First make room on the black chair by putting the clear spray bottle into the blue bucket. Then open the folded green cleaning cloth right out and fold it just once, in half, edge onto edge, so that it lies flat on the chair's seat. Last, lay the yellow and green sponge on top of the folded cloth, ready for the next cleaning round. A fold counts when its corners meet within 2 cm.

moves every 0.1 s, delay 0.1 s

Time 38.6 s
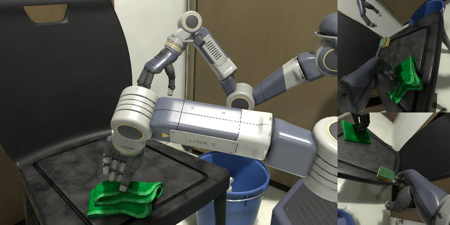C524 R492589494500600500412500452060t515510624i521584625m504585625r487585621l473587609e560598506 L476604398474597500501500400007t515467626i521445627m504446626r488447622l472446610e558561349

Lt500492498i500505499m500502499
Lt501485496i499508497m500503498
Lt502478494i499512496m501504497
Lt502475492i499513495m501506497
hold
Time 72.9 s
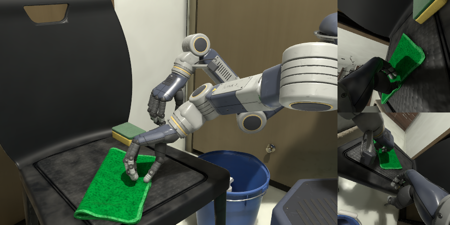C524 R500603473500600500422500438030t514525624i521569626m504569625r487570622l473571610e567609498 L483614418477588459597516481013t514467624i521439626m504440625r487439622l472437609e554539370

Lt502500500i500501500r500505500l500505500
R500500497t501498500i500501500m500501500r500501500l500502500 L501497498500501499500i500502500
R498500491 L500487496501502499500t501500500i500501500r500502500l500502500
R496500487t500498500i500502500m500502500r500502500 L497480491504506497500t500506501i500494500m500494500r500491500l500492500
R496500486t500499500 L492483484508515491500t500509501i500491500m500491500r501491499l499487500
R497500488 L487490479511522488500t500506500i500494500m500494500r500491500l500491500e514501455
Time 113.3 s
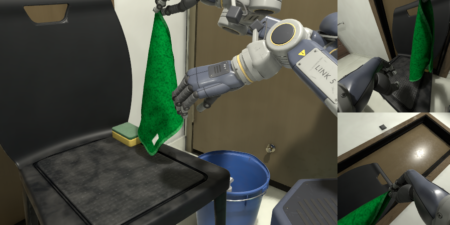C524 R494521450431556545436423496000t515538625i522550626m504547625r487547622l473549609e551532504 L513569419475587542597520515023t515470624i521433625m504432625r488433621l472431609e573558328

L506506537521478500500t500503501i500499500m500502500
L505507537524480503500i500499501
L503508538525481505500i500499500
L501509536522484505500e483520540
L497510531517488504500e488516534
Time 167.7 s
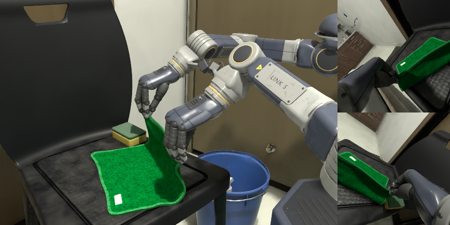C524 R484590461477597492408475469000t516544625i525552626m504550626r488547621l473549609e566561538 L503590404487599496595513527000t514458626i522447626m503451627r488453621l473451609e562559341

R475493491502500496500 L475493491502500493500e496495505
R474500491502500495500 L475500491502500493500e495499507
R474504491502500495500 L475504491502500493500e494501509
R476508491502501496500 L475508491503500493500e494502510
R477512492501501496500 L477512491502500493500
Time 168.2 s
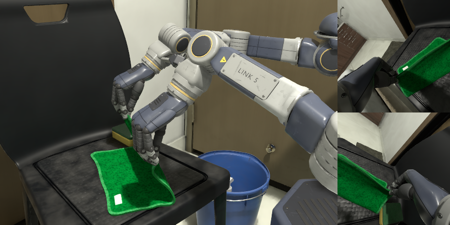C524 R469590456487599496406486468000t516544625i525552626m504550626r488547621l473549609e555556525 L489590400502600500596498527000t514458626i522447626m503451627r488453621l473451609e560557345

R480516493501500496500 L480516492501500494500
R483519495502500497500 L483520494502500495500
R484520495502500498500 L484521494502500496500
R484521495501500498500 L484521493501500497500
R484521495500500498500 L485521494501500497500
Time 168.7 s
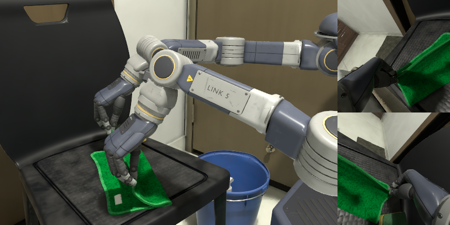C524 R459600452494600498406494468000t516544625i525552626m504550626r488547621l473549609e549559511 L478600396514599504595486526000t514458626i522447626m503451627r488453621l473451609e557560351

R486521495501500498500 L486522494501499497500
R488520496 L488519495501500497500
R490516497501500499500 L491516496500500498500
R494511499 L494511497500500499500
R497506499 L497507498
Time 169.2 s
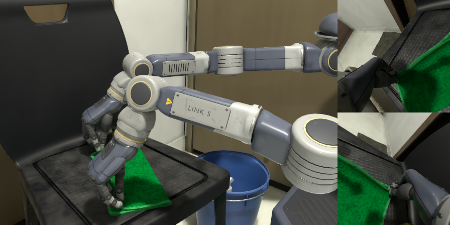C524 R452611450498600499405498468000t516544625i525552626m504550626r488547621l473549609e546563499 L472611394520598505594480526000t514458626i522447626m503451627r488453621l473451609e555564358

R499502500 L499502499
R500500500 L500500499
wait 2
Rt501521492i495486494
Rt500511496i496493497m500499498r499506501l498506501 Lt502487495i498506497m501500498r499493501l498494501
Rt500492499i498508500m500512500r499515501l498514501 Lt501506499i499492500m501486499r500486501l498483501
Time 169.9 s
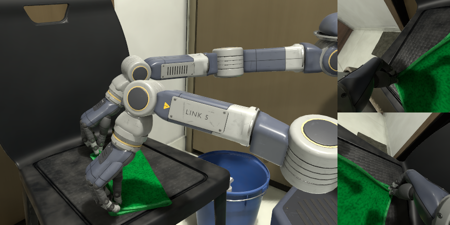C524 R451612450498600499405498468000t515544625i524552626m504550626r488547621l473549609e545564497 L471612393520598505594480526000t514458626i522447626m503451627r488453621l473451609e555565359

Rt501484499i499517500m500519499r499523501l499521501 Lt501519499i499483500m500481499r500477501l500480500
Rt501476499i499518499m501517499r500518500l501516500 Lt501522499i499482499m501485499r501484500l501485500
Ri499514499m500512500r501511499l501509499 Lt500516499m501488500r501491499l501492499
Rt500491500i500505499m500505500l501506499 Lt500506499i500495499r500495499l501494499
Rt500498500 Lt500501500m500497500
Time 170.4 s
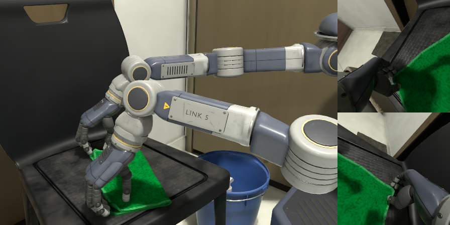C524 R451612450498600500405498468033t515523624i521571626m504570625r487571622l472571610e545564497 L471612393520598505594480526033t515478624i521428626m504431625r488431622l472430610e555565358

R501497500 L501497501i500501500
R501489500499500501500 L500489500l500499500
R502480501499500502500t500496500i500504500m500504500r500504500l500505500e500490505 L501480499t500501500i500499500m500499500r500499500l500499500e498487500
R507475507500496502500m500505500r500505500e503490516 L506473494500501502500i500499500
R514475515500490501500e505493526 L514471487499502505500t500502500i500498500m500498500r500498500l500498500
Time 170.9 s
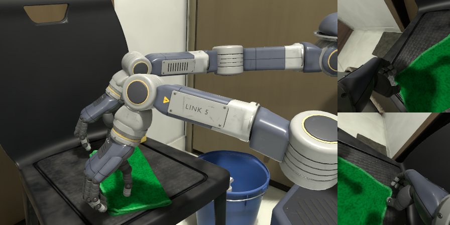C524 R451608450496600499405496468038t515520624i521573625m504573625r488574621l472576610e546562499 L471608393520598505594480526036t515479624i521428625m504428625r488427622l473425609e554562358

R522481526500484499500t500490500i500510500m500510500r500510500l500509500 L523472480498504509500
R529488533501479498500t500496500i500504500m500503500r500503500l500503500 L530474475498505511500t500502500i500498500m500498500r500497500l500497500
R532491535501477497500t500490500i500510500m500509500r500509500l501509499 L533475473498505511500m500498500r500498500
R530492534501478497500t500497500i500503500m500503500r500503500l501502499 L534476473498505511500t500503500i500497500m500497500r500498500l500497500
R525494528501482498500t500490500i500510500m500510500r500510500l501506498 L533476473498505511500i500498500e536503461
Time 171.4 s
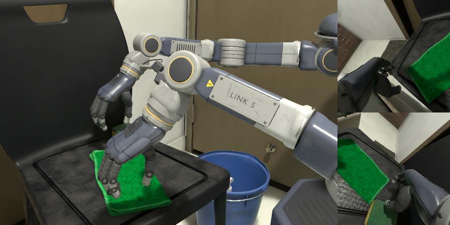C524 R464599464498600500420498440057t515511624i521583625m504583625r488583622l472586610e552562518 L483593381503600501598497519042t515481624i521425625m504425625r487424622l473422609e566561336

R519495520501487498500t500486500i500513500m500514500r500513500l500511496 L533477473498506511500t500503500i500497500m500498500r500497500l500498500e539503464
R511497511500493498500 L532477474498506511500r500498500e539504469
Rr500507500 L530478475499505510500t500502500i500498500m500498500r500498500l500498500e540505473
L526481479499504509500
R500500500500500500500r500501500 L520486484499503507500
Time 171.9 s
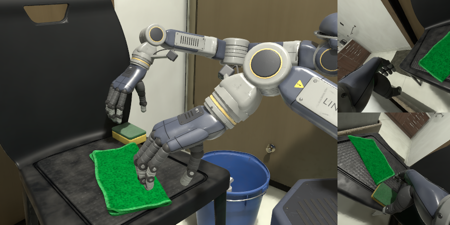C524 R472597474500600500434500425089t515495624i521598625m504599625r487599622l473599605e556563525 L500580367480598499598520509048t515485624i521421625m504422625r487421622l473419609e587562317

R500501500 L510492492499502503500
L503497497
L501499500500500500500
R501499500
hold
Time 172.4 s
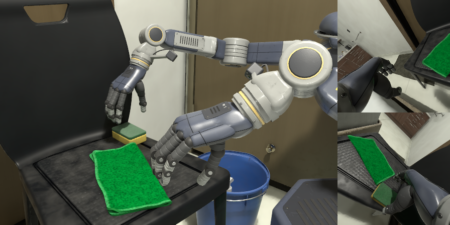C524 R472597474500600500434500425090t515494624i521599625m504599625r487600622l473599605e556563525 L505576362474597498596526506050t515485624i521421625m504421625r487421622l473418609e595564313

hold
R500510501500503500500
R500521501500507500500
R500527502500507500500
R500527501500505500500
R500524500500503500500e503511501
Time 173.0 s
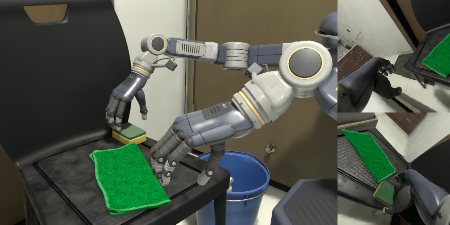C524 R472605474501600500428501430090t515494624i521599625m504599625r487600622l473599605e557568526 L505576362474597498596526506050t515485624i521421625m504421625r487421622l473418609e595564313

R501519500e502507501
R501510500
R500502500500500501500
hold
Rt500505500i500496500m500496500r500496500l500497502
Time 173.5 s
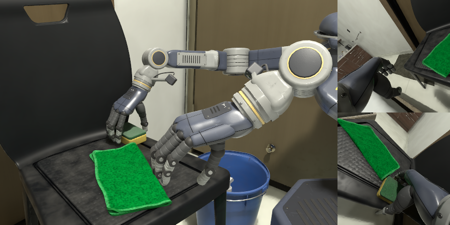C524 R471613474500600500427500432090t515494624i521599625m504599625r487600622l473599605e558571526 L505576362474597498596526506050t515485624i521421625m504421625r487421622l473418609e595564313

Rt500512500i500488500m500488500r500488500l500490504
Rt500512500i500488500m500488500r500488500
Rt500511500i500489500m500488500r500489500l500492502
Rt500511500i500489500m500488500r500488500l500493501
Rt500504500i500498500m500499500r500494500l500494500
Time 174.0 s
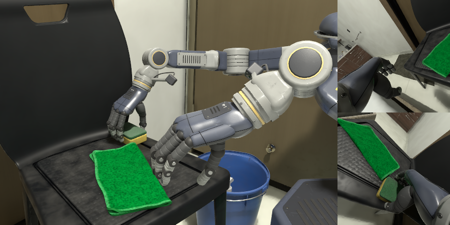C524 R471613474500600500427500432064t515507624i521586626m504586625r487587622l473589609e558571526 L505576362474597498596526506050t515485624i521421625m504421625r487421622l473418609e595564313

Rt500509500i500497500m500499500r500495500l500495500
Rt500513499i500494499m500498499r500497500l500496500
hold
Rt500511498i500493499m500496499r500496500l500497500
Rt500511499i500493500m500495500r500495500l500496500
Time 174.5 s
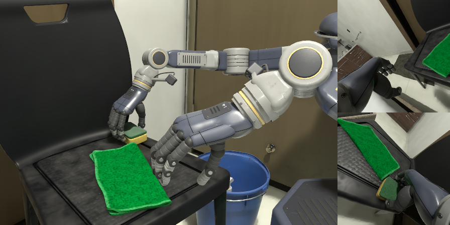C524 R471613474500600500427500432051t516515624i521580625m504581625r487580622l472580609e558571526 L505576362474597498596526506050t515485624i521421625m504421625r487421622l473418609e595564313

Rr500495500l500496500
Rt500510499i499494500m500496500r500495500l500497500
Ri500494500m500496500r500495499l500497500
R501498500t499506499i500496499l500497500
R501488500t499505500r500496500l500497500
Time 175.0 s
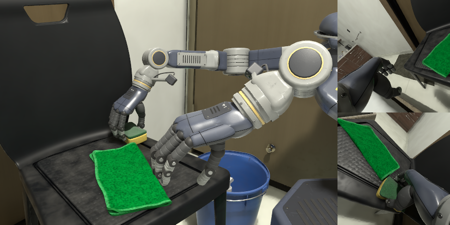C524 R471613474500600500427500432044t517518624i521576626m504577625r487575622l472576609e558571526 L505576362474597498596526506050t515485624i521421625m504421625r487421622l473418609e595564313

R501477500t499504500i500497500r500496500
R500469494500502500500t499504500i500498500m500499500
R501468485500504500500t499504500
R501477471500507500500i500498500e491483489
R501490460500510500500e489485484
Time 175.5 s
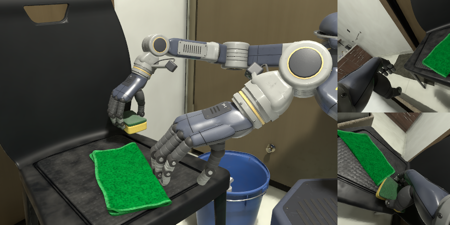C524 R471601471500600500424500435047t516514625i521576625m504576626r487573622l472573609e556565526 L505576362474597498596526506050t515485624i521421625m504421625r487421622l473418609e595564313

R501498456500512500500t499505499i500498500
R502499455500512500500
R502499455500511500500
R502500455500511501500
R501501457500512501500e489492467
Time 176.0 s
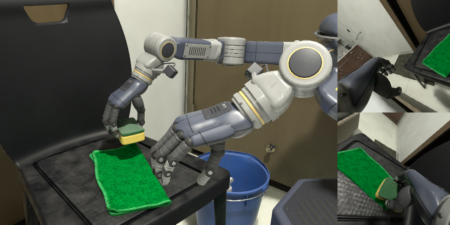C524 R472599447501600500412501452049t516513625i521577626m504577626r487573622l472573609e550560514 L505576362474597498596526506050t515485624i521421625m504421625r487421622l473418609e595564313

R502502459500511500500e491492466
R503508466500508500500e493497471
R504514474500505500500
R504517482
R504516488
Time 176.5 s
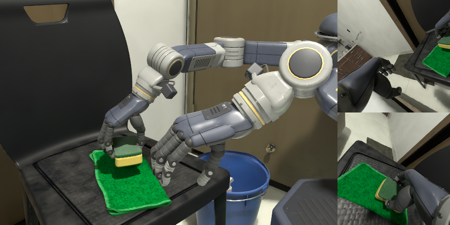C524 R472603426501600501405501468049t516513625i521577626m504577626r487573622l472573609e545557497 L505576362474597498596526506050t515485624i521421625m504421625r487421622l473418609e595564313

R503510495
hold
hold
hold
R501507500
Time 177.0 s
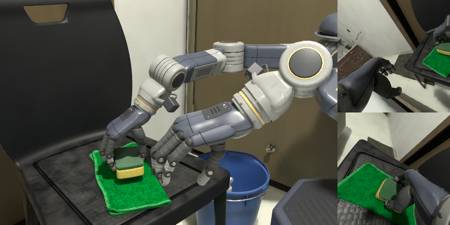C524 R473607423501600500405501468049t516513625i521577626m504577626r487573622l472573609e545560495 L505576362474597498596526506050t515485624i521421625m504421625r487421622l473418609e595564313

R501513500
R501509500
R500502501
hold
hold
hold
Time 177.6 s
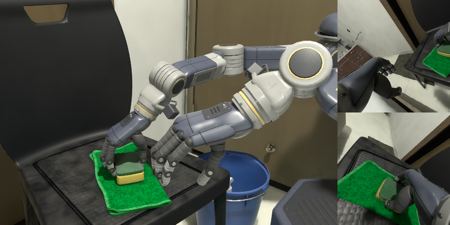C524 R473611423501600500405501468049t516513625i521577626m504577626r487573622l472573609e545562495 L505576362474597498596526506050t515485624i521421625m504421625r487421622l473418609e595564313

Rt499501500i500503500m500504500r501504500l500505501
R501499500t499492500i500512500m500513500r501515501l500513500
Rt499486500i500518500m500518500r501520500l500521497
Rt500487500i500515500m500514500r500517499l501515497
Ri500508499r500511498
Rt500497500r500504499l500504498
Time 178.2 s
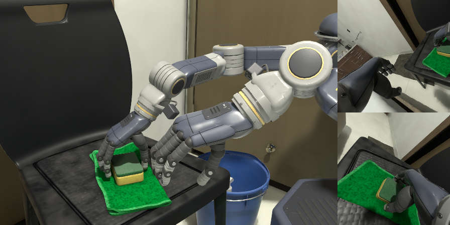C524 R473611423501600500405501468080t515500625i521595626m504594626r488593622l472594608e545562495 L505576362474597498596526506050t515485624i521421625m504421625r487421622l473418609e595564313

hold
R501498501t500501500l500502499
R501489501
R500478501
R502469503500500501500e499483502
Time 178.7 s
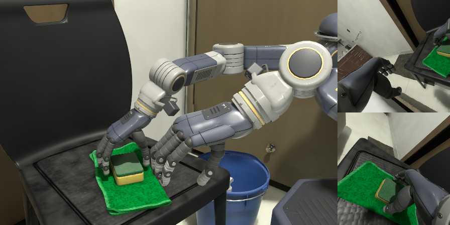C524 R473608423501600501405501468084t515497625i521597625m504596626r488597621l473595607e545561495 L505576362474597498596526506050t515485624i521421625m504421625r487421622l473418609e595564313

R506465507500501501500
R512468518499501502500
R519473529498501503500
R523478535498502504500
R525480537499502505500e516491544
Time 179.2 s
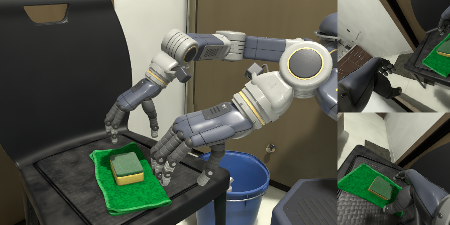C524 R480592432496600499405496469084t515497625i521597625m504596626r488597621l473595607e547553506 L505576362474597498596526506050t515485624i521421625m504421625r487421622l473418609e595564313

R526482538499502504500e519492543
R526482537499502504500e522493541
R526482537498502504500
R526482537498502504500
R525481537499502504500
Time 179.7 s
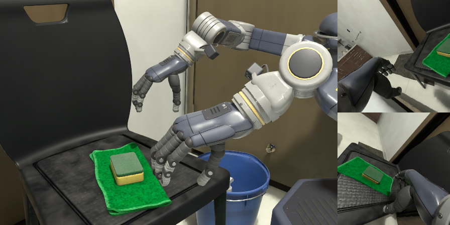C524 R494582453486599496405486474084t515497625i521597625m504596626r488597621l473595607e559550529 L505576362474597498596526506050t515485624i521421625m504421625r487421622l473418609e595564313

R523482535499502503500e529498531
R520486529499501503500e526498524
R515489522499501502500e520500517
R508494512500501501500e510500508
R503498504e503501503
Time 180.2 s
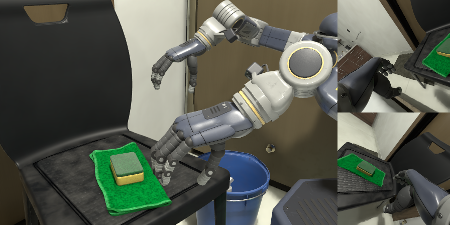C524 R504574468480598495405479477084t515497625i521597625m504596626r488597621l473595607e573549545 L505576362474597498596526506050t515485624i521421625m504421625r487421622l473418609e595564313

hold
hold
hold
hold
hold
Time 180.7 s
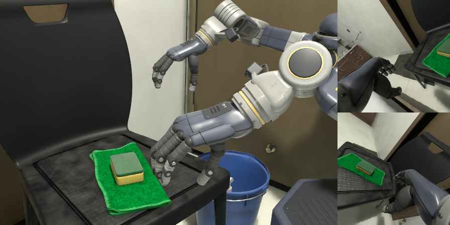C524 R504574468480598496405480477084t515497625i521597625m504596626r488597621l473595607e574549545 L505576362474597498596526506050t515485624i521421625m504421625r487421622l473418609e595564313

hold
hold
hold
hold
hold
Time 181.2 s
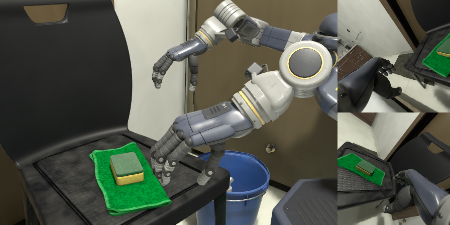C524 R504574468480598496405480477084t515497625i521597625m504596626r488597621l473595607e574549545 L505576362474597498596526506050t515485624i521421625m504421625r487421622l473418609e595564313

done
